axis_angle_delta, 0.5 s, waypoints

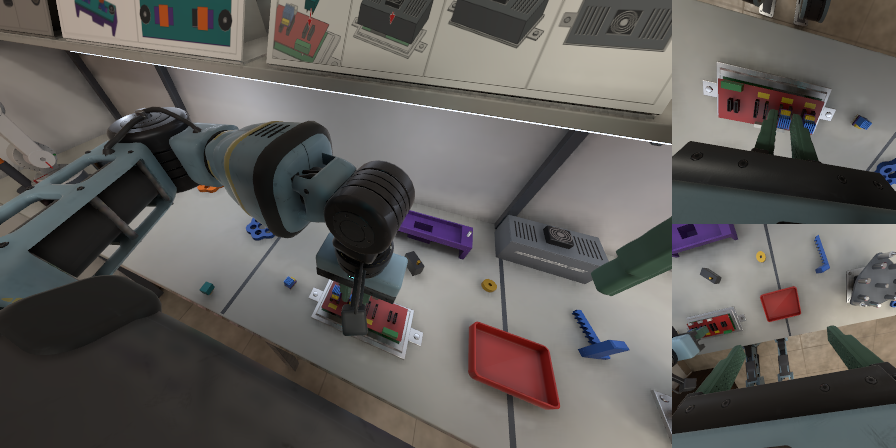R 383 -200 259, 0 0 -100, 0 -100 0, 110. L 375 62 58, -1 0 -100, 1 100 0, 18. Base. Head 23 49. Camera 218 30 421, 61 26 -75, 39 -92 0

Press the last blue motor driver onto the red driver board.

right position: 0.0 0.0 0.0
left position: 0.0 0.5 1.5; rotation: 0.12 -0.09 -0.99 0.3; gripper: 2.1
